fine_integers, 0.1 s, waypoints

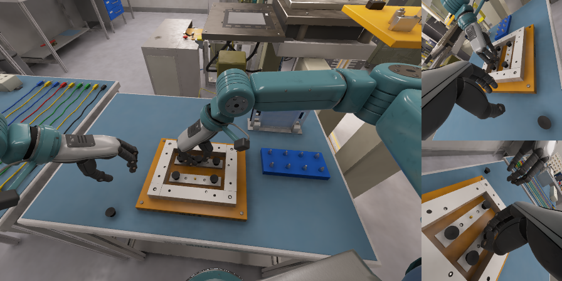R 434 -52 45, 4 -15 -99, 18 97 -14, 14, tips 15 32 124, 24 59 125, 7 61 125. L 415 138 89, 3 -5 -100, -35 94 -5, 36, tips 15 -21 124, 24 -72 126, 6 -72 125. Base. Head -14 50. Camera 164 -19 445, 63 -16 -76, -24 -97 0
43425,-5210,4489,2742,30702,-2214,1352,1523,3177,12428,2377,5937,12453,656,6119,12549,41493,13839,8879,-5494,30672,-783,3615,1516,-2109,12428,2429,-7225,12558,611,-7222,12514,0,0,0,-2434,8711

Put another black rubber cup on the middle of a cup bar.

43469,-5300,4311,2743,30775,-2168,1644,1539,3082,12434,2444,6077,12468,657,6342,12557,41453,13853,8852,-5513,30753,-802,3674,1512,-2092,12429,2424,-7289,12555,605,-7143,12507,-4,-11,4,-2429,8711
